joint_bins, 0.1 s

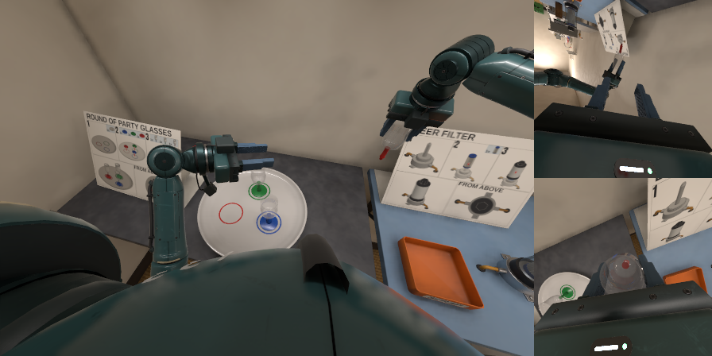R joints 94 41 -87 84 76 -83 53, 599 -240 302, 34 -6 -94, -17 -99 0, 53. L joints 5 0 10 132 68 -85 140, 416 95 313, 49 -85 -18, 87 50 0, 44. Torso joints 476. Base. Camera 105 17 600, 64 15 -76, 23 -97 0

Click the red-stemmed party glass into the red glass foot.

128 128 128 128 128 128 128 104 128 128 128 128 128 128 128 101 128 128 128 129
